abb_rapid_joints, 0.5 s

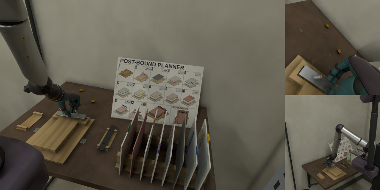R joints -20 63 -2 102 51 -26 -32, 557 100 51, -1 -15 -99, 99 -10 0, 11, tips 17 33 124, 23 59 125, 7 59 125, -10 43 56, -22 42 51. Torso joints 881. Base. Camera -56 -287 592, 84 9 -53, 15 -99 7
MoveAbsJ [-19.6,62.7,-1.6,102.0,51.4,-25.9,-31.9], vmax, fine, tool0;
g_MoveTo 11.0;
Set_thumb [16.6,33.4,123.7];
Set_index [23.4,59.5,124.9];
Set_middle [7.2,59.3,125.2];
Set_ring [-10.0,43.1,55.8];
Set_little [-22.0,41.9,50.8];
Set_torso [880.5];
Set_base [0.0,0.0,0.0];

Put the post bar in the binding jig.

MoveAbsJ [-20.0,63.3,-1.7,101.6,51.8,-26.1,-32.0], vmax, fine, tool0;
g_MoveTo 0.0;
Set_thumb [20.7,58.1,112.8];
Set_index [22.3,51.2,121.7];
Set_middle [5.8,48.5,119.5];
Set_ring [-10.1,43.3,55.8];
Set_little [-21.4,41.4,51.1];
